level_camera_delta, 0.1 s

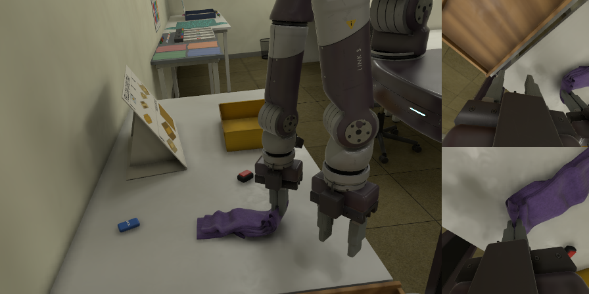R 94 500 660, 0 100 1, -90 0 44, 7. L 173 437 474, 0 100 0, -67 0 74, 46. Base. Camera 556, -4 45 89, 100 8 0

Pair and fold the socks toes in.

R510512496500500500499 L500500500 B500500500
